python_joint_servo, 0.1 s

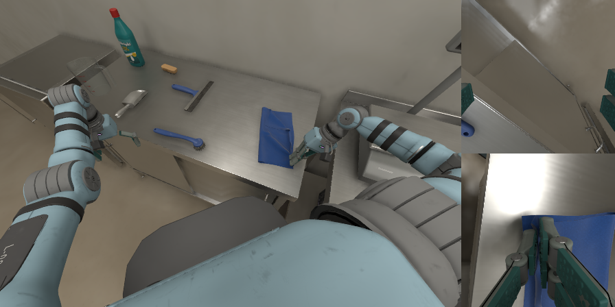R joints -14 69 102 90 -70 37, 301 -372 35, 11 40 -91, 50 77 40, 2. L joints 62 0 38 0 -101 0, 552 212 77, 0 0 -100, 0 100 0, 120. Torso joints 434. Camera 84 -27 601, 50 -20 -85, -37 -93 0
right.servo_j([-0.249, 1.211, 1.788, 1.568, -1.225, 0.652])
right.gripper.move(0.002)
left.servo_j([1.085, 0.000, 0.670, 0.000, -1.756, 0.000])
left.gripper.move(0.120)
torso.move(0.434)

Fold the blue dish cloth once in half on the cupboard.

right.servo_j([-0.248, 1.211, 1.790, 1.566, -1.227, 0.658])
right.gripper.move(0.005)
